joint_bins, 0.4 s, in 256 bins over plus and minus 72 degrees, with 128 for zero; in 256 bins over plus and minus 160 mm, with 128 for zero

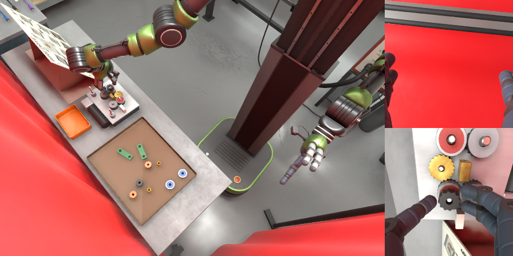R joints 39 33 43 -25 -107 -42, 449 -570 946, 1 2 -100, 100 4 1, 30, tips 0 -24 145, 12 23 147, -12 23 146. L joints -7 -55 140 -11 -32 13, 360 214 1215, 100 0 7, 7 0 -100, 126, tips 0 75 145, 12 -74 147, -12 -74 147. Torso joints 840. Base. Camera 715 82 1857, -36 -24 -90, -67 74 7

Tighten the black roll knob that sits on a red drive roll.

125 118 143 115 146 94 61 128 128 128 128 128 128 128 128 128 128 128 128 128 128 128 255 128 128 128 128 128 128 128 128 128 128 128 128 128
